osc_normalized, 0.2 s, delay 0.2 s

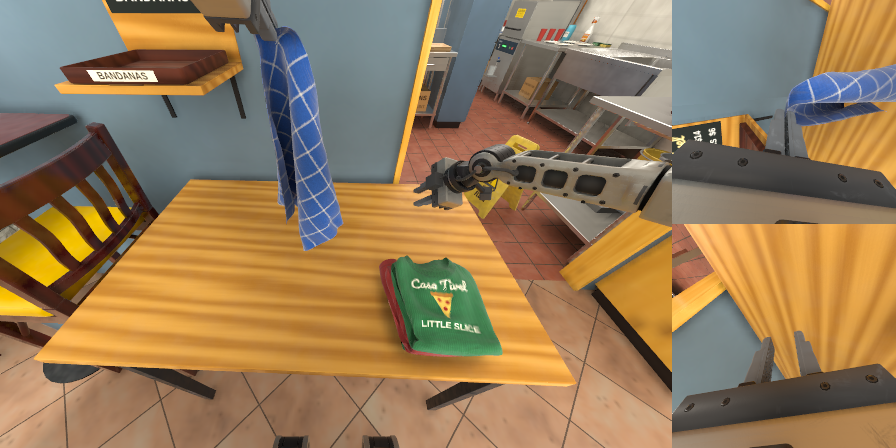R 615 -232 139, 51 33 -79, -85 9 -52, 28. L 514 90 502, 80 -7 -60, -59 10 -80, 2. Base. Head 0 45. Camera 121 0 526, 71 0 -71, 0 -100 0

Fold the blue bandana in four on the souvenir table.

[0.000, 0.000, 0.000, 0.000, 0.000, 0.000, 0.49, -0.031, 0.014, 0.104, -0.045, -0.031, 0.049, 0.94, 0.000, 0.000, 0.000, 0.000, 0.000]
